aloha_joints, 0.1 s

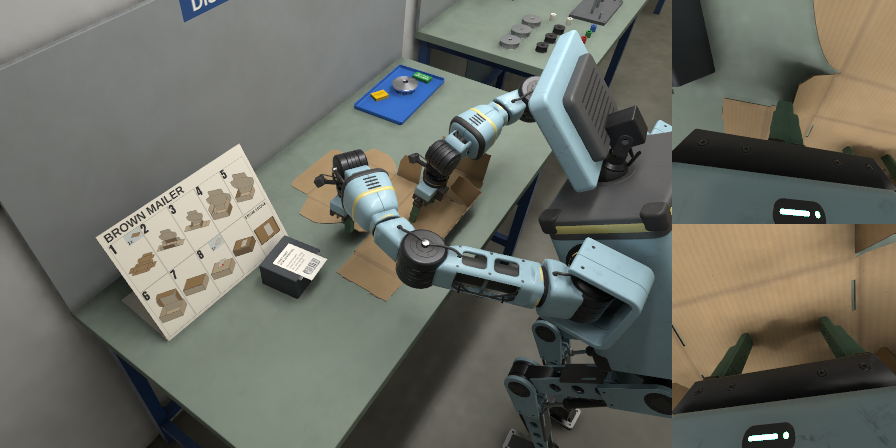R joints 137 3 -108 81 96 -73 78, 556 36 16, 18 0 -98, -2 -100 0, 94. L joints 129 29 -89 61 91 -95 31, 658 258 65, 0 2 -100, -1 -100 -2, 0. Torso joints 303. Base. Camera 82 1071 1102, 42 -55 -72, -81 -59 -2
[2.247, 0.513, -1.561, 1.066, 1.597, -1.667, 0.546, 0.00, 2.398, 0.058, -1.885, 1.417, 1.680, -1.277, 1.357, 0.86, 0.303, 0.000, 0.000, 0.000]

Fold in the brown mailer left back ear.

[2.249, 0.462, -1.510, 1.041, 1.636, -1.669, 0.571, 0.00, 2.376, 0.051, -1.900, 1.408, 1.672, -1.263, 1.355, 0.86, 0.303, 0.000, 0.000, 0.000]
